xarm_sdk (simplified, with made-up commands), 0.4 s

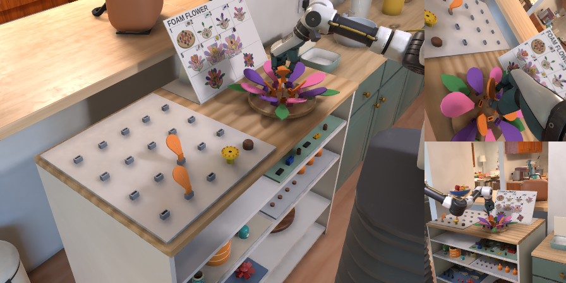R 469 -506 129, -5 -7 -100, 95 32 -7, 4, tips 15 33 124, 16 58 125, 7 45 63, -10 42 56, -22 42 51. Base. Camera 136 701 774, 35 -72 -59, -90 -43 -2
arm.set_servo_cartesian([468.8, -506.3, 128.8, -176.0, 2.7, 108.7])
arm.set_gripper_position(33)
arm.move_thumb(15.2, 32.9, 123.6)
arm.move_index(15.8, 58.1, 125.2)
arm.move_middle(6.8, 45.3, 62.8)
arm.move_ring(-10.5, 42.3, 55.9)
arm.move_little(-21.9, 41.6, 50.7)
base.move(0.0, 0.0, 0.0)

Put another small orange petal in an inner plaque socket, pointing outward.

arm.set_servo_cartesian([463.4, -515.6, 82.8, -176.4, 4.8, 113.3])
arm.set_gripper_position(0)
arm.move_thumb(17.0, 50.1, 117.5)
arm.move_index(18.8, 40.7, 118.4)
arm.move_middle(6.8, 45.3, 62.7)
arm.move_ring(-10.7, 42.5, 55.7)
arm.move_little(-21.5, 41.6, 50.6)
